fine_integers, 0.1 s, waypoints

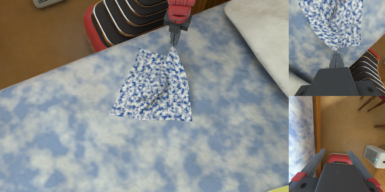R 640 101 779, 0 0 -100, 0 -100 0, 80. L 53 518 745, -1 2 -100, 69 -73 -2, 2. Camera 419 997 1617, -19 -35 -92, -90 43 2
64016,10128,77944,31405,2,-38,8000,5308,51806,74468,-28999,-11563,79,248

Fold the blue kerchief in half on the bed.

63999,10167,77937,31416,7,-16,8000,10240,46158,69036,-29184,-11819,-50,487
